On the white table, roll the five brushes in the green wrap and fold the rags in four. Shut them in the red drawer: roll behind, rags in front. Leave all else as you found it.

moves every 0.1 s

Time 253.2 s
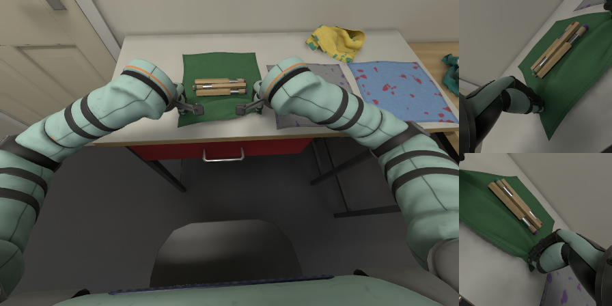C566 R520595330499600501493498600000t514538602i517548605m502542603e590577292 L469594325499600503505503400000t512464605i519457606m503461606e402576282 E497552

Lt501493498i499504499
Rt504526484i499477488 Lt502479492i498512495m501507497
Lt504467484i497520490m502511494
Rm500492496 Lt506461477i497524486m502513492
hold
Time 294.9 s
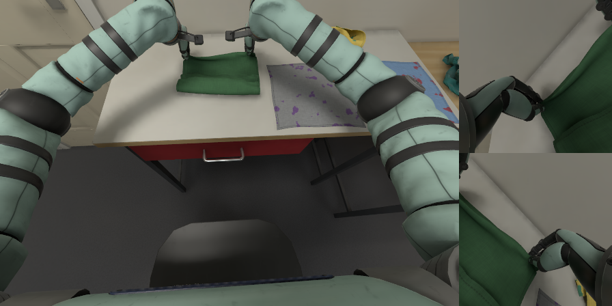C566 R516587378500599510497490599000t512540602i518545605m502544604e575560304 L467588374499599511502511401000t515465603i518454605m505461602e414560294 E497552

R500489487506502500500 L500491490506502500500
R500489486507501500500 L500491490506501500500t503469482i498524487
R500488487507501500500 L500491490507501500500m499505497
R501487488507502500500 L500492490507502500500
R500489484508501500500 L501493487508501500500i498525487
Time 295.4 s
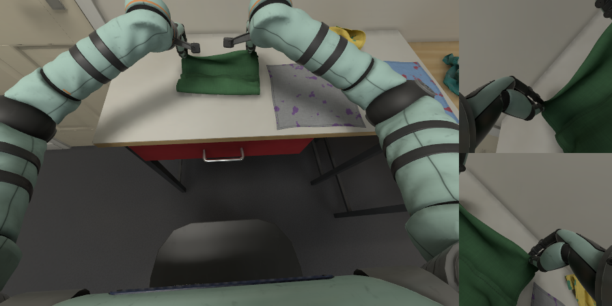C566 R516581372500597523500477597000t512540602i518545605m502544604e580561302 L467584369500597524499524403000t515465603i518454606m503463601e408561291 E497552

R498492479509500500500 L501493484509500500500t503469482
R499493477510500500500 L501493483510500500500
R499494476510500500500e508506495 L500495484510500500500i498526486m501504498
R499499476510501500500e507508495 L499498484510500500500t503468481
R500504476510501499500 L499502484510500500500
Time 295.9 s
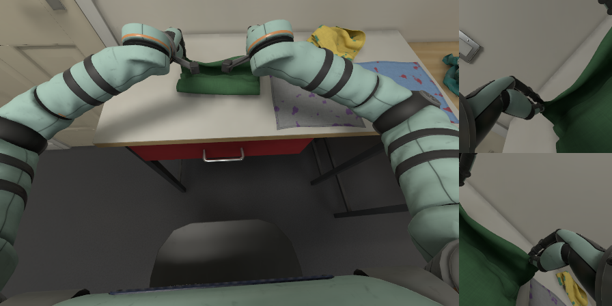C566 R515578360500591541501459591000t512540602i518545605m502544604e585565300 L467581362500591542499542409000t515465604i518453606m503463601e401566286 E497552

R500506477509500499500 L500503483510500500500
R500505478509500500500 L501503482510500500500i497527486m501505498
R501506481509500500500 L500503485508500500500
R501508485507500500500 L500503488507500500500
R501508488506500500500 L500504490506500500500m499506496e496506493
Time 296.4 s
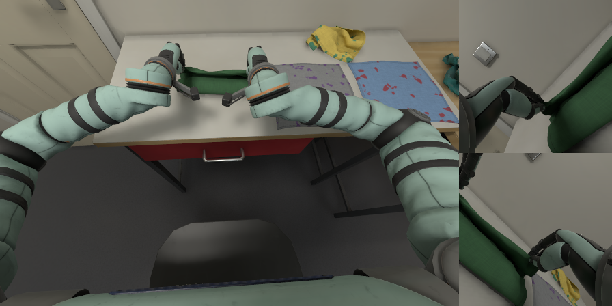C566 R515581350500583556501444583000t512540602i518545605m502544604e588573295 L467583354500582557499557418000t516465604i519454606m506462603e398573280 E497552

R500508489506500500500 L500504490506500500500e496505494
R500508490506500499500 L500505490506500500500
R500508489506500500500 L500504490506500500500
R500504492504500500500 L500502493504500500500
hold
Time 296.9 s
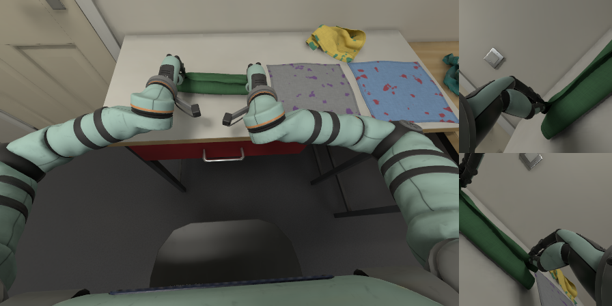C566 R515585345500577564500436577000t512540602i518545605m502544604e589578292 L467586350500576565499565424000t516465604i519454606m504463602e396577276 E497552

hold
hold
R501499499
hold
L501498499
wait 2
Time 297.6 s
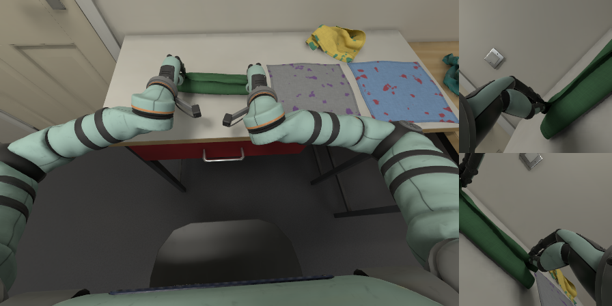C566 R516585345501577564500436577000t512540602i518545605m502544604e589578292 L467586350500576565499565424000t516465604i519454606m504463602e396577277 E497552

R500499497 L500499497
R500500495 L500500494
R500501494e500499500 L500501493
R500501495i498479489 L500500493m500505497
R500498498t504518490i499484492m502494496 L500498497t501476488i497520490m500501499
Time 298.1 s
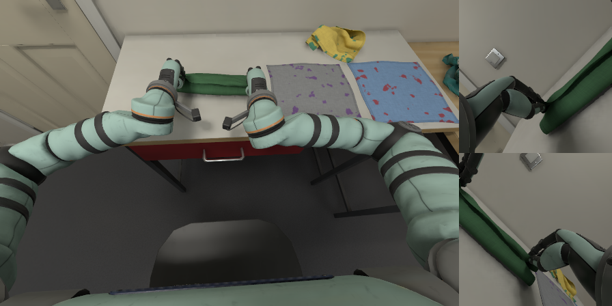C566 R516586344501577564500436577000t512540602i518545605m502544604e589578292 L467587348500576565499565424000t516465604i519454606m504463602e396578275 E497552

R500497500t502503498i499495497m502499499 L500497501t498490497i498509496m499496502
R500496502t501487502i500508500m501509501 L500496502t497507500i499494499m499486503
R500496502t502490503i501504501m501504501 L499495502t497504501i499500499m499491503
R500496502t502484503i501508501m501509501 L499495502t497511500i500495498m500486502
R500496502t500493501i500504500m501504500 L500496502t499505501i500498500m500496501
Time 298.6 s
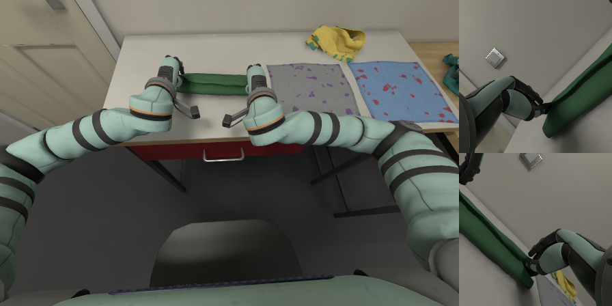C566 R515585345501577564500436577009t513529604i518551605m503550605e589578292 L466585349500576565499565424006t513470604i518451605m503451605e396577276 E497552

R500495502t500491500i500507500m500508500 L501496502t500508500i500493500m500493500
R500495502t500499500i500501500m500501500 L500495502t500503500i500497500m500498500
R500496502t500495500i500505500m500505500 L500496502t500507500i500493500m500493500
R500496501t500491500i500509500m500509500 L499496502t500511500i500489500m500489500
R500497500t500490500i500510500m500510500 Lt500511500i500489500m500489500
